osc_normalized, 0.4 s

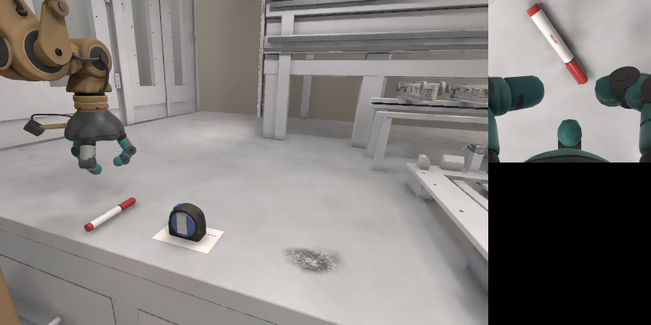R 305 328 124, 0 0 -100, 26 97 0, 46, tips 0 -33 110, 29 17 110, -29 17 109. Camera 368 -263 307, 41 85 -32, 90 -43 3

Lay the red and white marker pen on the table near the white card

done
